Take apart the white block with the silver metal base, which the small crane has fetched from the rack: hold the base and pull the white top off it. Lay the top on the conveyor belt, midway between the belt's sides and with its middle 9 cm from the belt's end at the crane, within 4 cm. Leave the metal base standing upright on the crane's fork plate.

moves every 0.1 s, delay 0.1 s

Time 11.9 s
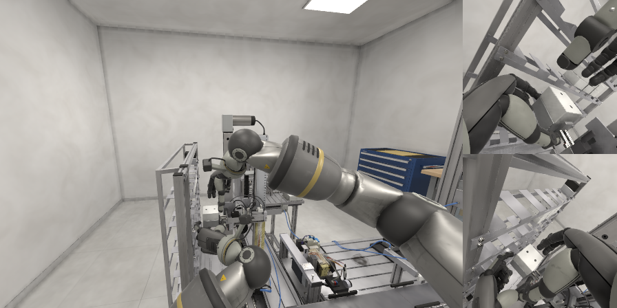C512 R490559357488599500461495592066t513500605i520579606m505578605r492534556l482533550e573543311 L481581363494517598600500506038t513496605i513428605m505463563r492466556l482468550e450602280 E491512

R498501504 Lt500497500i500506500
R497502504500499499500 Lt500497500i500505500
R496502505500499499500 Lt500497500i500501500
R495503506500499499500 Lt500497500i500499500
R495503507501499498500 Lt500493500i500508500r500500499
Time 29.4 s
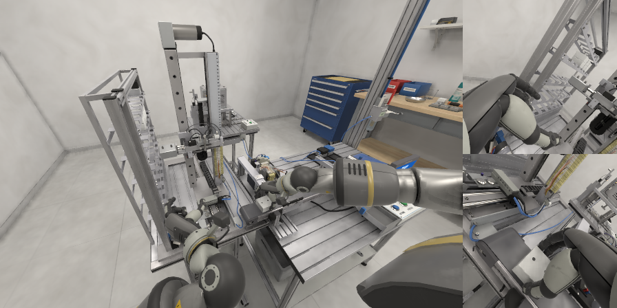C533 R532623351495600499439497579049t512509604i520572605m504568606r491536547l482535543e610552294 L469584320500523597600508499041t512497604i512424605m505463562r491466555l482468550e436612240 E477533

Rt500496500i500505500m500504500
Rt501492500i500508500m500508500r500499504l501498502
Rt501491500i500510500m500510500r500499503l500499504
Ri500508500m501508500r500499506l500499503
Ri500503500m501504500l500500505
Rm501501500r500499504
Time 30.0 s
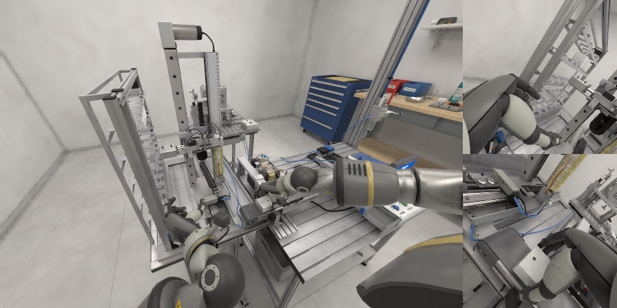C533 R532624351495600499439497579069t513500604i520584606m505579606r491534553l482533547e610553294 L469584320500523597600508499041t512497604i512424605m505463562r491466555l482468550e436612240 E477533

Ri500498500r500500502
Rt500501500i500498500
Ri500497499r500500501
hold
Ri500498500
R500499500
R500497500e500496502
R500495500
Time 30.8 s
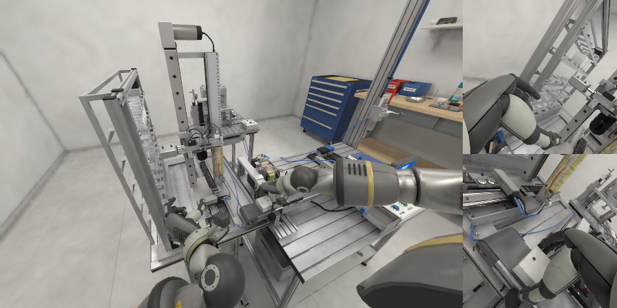C533 R532623351495600499439497579066t513500604i520579605m506579606r491534556l482533550e610552295 L469584320500523597600508499041t512497604i512424605m505463562r491466555l482468550e436612240 E477533

R500492500
R500489499
R501487499 L500500499
R501486499
R501484499
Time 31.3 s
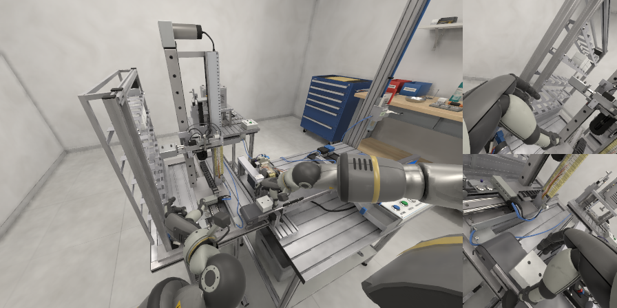C533 R532617350495600499439497579066t513500604i520578605m506579606r491534556l482533550e611549293 L469584320500522597600508499041t512497604i512424605m505463562r491466555l482468550e436612240 E477533

R501482498
R502480496
R503479494
R503479494
R504479494
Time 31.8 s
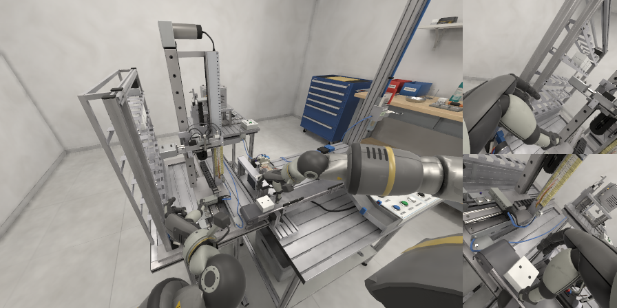C533 R533607348495600500439497579066t513500604i520578605m506579606r491534556l482533550e614545290 L469584320500522597600508499041t512497604i512424605m505463562r491466555l482468550e436612240 E477533

R504478493
R504478493
R504480493
R504483494
R503484495
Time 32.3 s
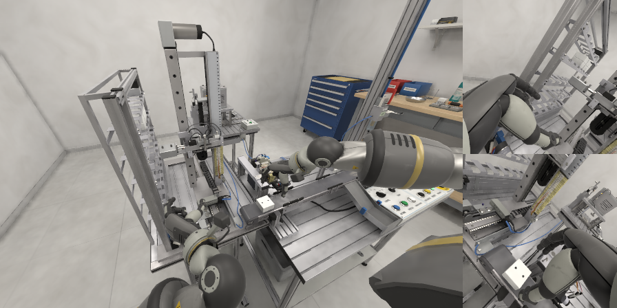C533 R535595345495600499439497579066t513500604i520578605m506579606r491534556l482533550e617541285 L469584320500522597600508499041t512497604i512424605m505463562r491466555l482468550e436612240 E477533

R502487496
R501492496
R500495498
hold
hold
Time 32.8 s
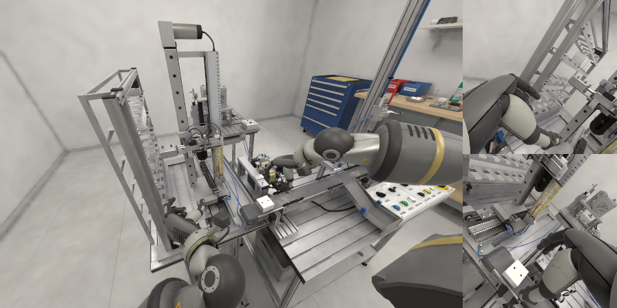C533 R536590343495600499439497579066t513500604i520578605m506579606r491534556l482533550e618539284 L469584320500523597600508499041t512497604i512424605m505463562r491466555l482468550e436612240 E477533

hold
hold
hold
hold
hold
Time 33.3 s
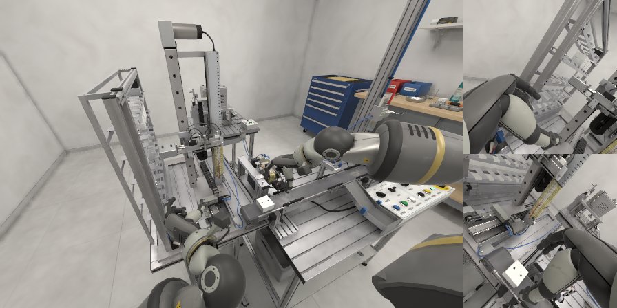C533 R536590343495600499439497579066t513500604i520578605m506579606r491534556l482533550e618539284 L469584320500523597600508499041t512497604i512424605m505463562r491466555l482468550e436612240 E477533

hold
hold
hold
hold
hold
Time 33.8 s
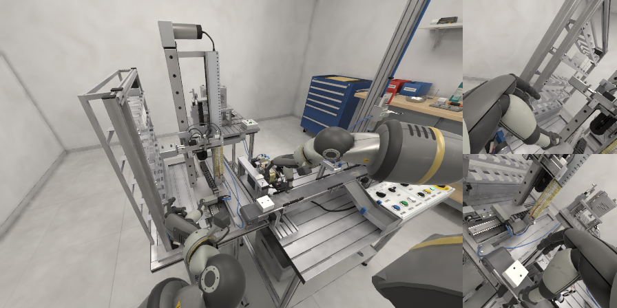C533 R536590343495600499439497579066t513500604i520578605m506579606r491534556l482533550e618539284 L469584320500523597600508499041t512497604i512424605m505463562r491466555l482468550e436612240 E477533

done
